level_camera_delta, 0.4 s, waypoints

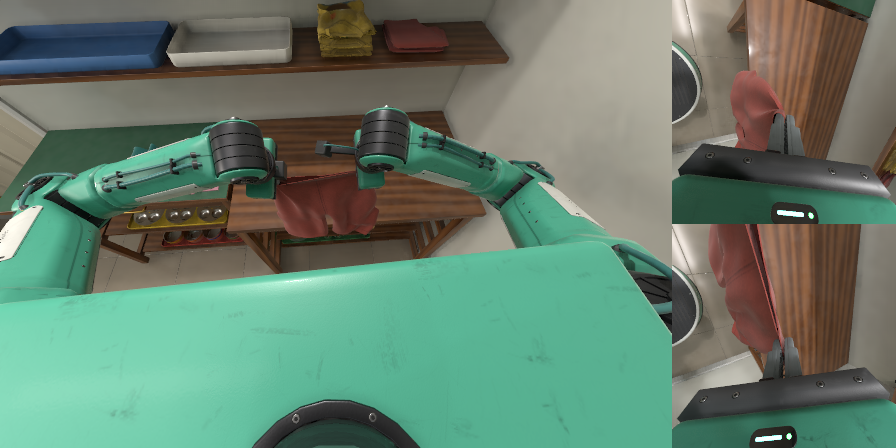R 60 430 361, -6 88 46, -10 -47 88, 4. L -147 428 337, -4 88 47, 4 -47 88, 2. Base. Camera 1527, 0 89 45, 100 0 0

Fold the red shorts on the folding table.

R501502505500501500502 L497502505499500501498 B477500500
